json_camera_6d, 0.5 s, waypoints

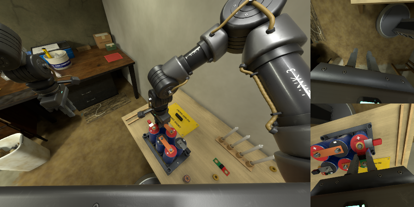R 18 107 552, 0 65 76, -59 -62 52, 22. L -373 34 463, 0 65 76, 36 71 -61, 27. Base. Camera 677, 0 -65 -76
{"right": {"position": [0.018, 0.107, 0.552], "rotation": [-0.809, 0.446, -0.383, -0.588, -0.617, 0.523], "gripper": 0.022}, "left": {"position": [-0.373, 0.034, 0.463], "rotation": [0.934, -0.269, 0.235, 0.358, 0.709, -0.607], "gripper": 0.027}, "base": [0.000, 0.000, 0.000]}

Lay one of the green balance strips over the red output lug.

{"right": {"position": [0.018, 0.113, 0.559], "rotation": [-0.812, 0.441, -0.383, -0.584, -0.621, 0.524], "gripper": 0.000}, "left": {"position": [-0.374, 0.034, 0.462], "rotation": [0.935, -0.267, 0.232, 0.354, 0.711, -0.608], "gripper": 0.027}, "base": [0.000, 0.000, 0.000]}
